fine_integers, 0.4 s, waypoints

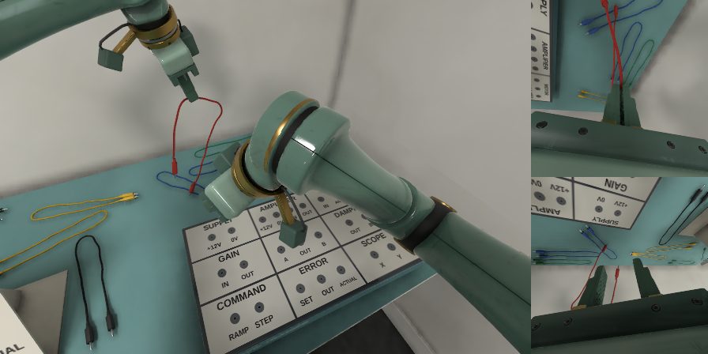R 454 31 232, 43 44 -79, -72 69 0, 40. L 667 85 307, 32 -14 -94, 87 44 24, 2. Base. Head -7 45. Camera 200 -10 525, 70 -9 -71, -12 -99 0
45352,3127,23176,-9788,23075,3393,4003,66734,8501,30656,15020,23458,866,227,0,0,0,-1226,7925

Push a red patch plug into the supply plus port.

45690,3500,23062,-9679,23103,3344,4003,60797,9540,38213,17586,21211,2932,0,8,46,2,-1226,7925
